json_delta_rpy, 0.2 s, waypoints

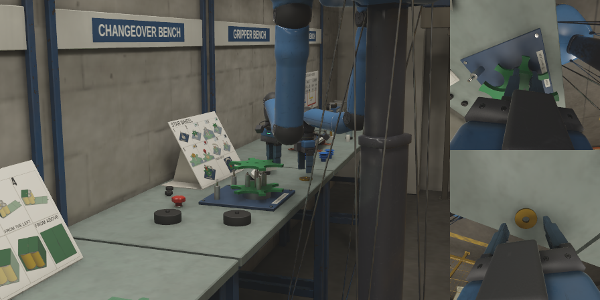R 445 -321 50, 0 1 -100, 87 -48 -1, 74. L 362 -24 134, 0 0 -100, -99 11 0, 24. Base. Camera -1119 1676 571, 71 -69 -17, -70 -71 -1

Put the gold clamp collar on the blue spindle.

{"right": {"position": {"x": 0.5, "y": -3.2, "z": -11.9}, "rotation": {"roll": -0.4, "pitch": -0.2, "yaw": 0.0}}, "left": {"position": {"x": -0.7, "y": 0.8, "z": 0.8}, "rotation": {"roll": 0.2, "pitch": 0.0, "yaw": 0.0}, "grip": 0.00}}
